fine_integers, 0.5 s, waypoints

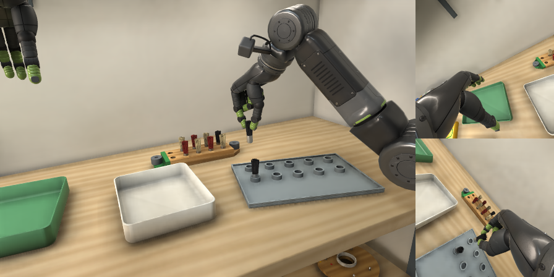R 433 -257 131, -1 0 -100, 99 -15 -1, 4, tips 15 32 124, 16 57 125, 7 45 63, -10 43 56, -22 42 51. L 580 109 287, 0 0 -100, -98 21 0, 96, tips 15 12 123, 21 -106 124, 4 -106 125, -13 -107 122, -28 -104 102. Camera 62 254 322, 66 -67 -33, -73 -68 -7
43314,-25714,13140,-23744,-20507,172,434,1476,3204,12401,1580,5749,12546,665,4527,6299,-1044,4339,5567,-2194,4166,5100,58042,10926,28741,-19673,24470,-24,9600,1504,1196,12310,2111,-10563,12425,398,-10617,12530,-1255,-10692,12153,-2813,-10436,10223

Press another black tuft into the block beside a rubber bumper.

63514,-20757,12621,-18752,-25144,43,0,1713,5119,11757,1901,3948,11766,657,4490,6332,-1021,4287,5569,-2135,4119,5140,58002,10925,28763,-19656,24469,-25,9600,1502,1195,12310,2112,-10562,12425,398,-10616,12531,-1257,-10692,12153,-2814,-10435,10223
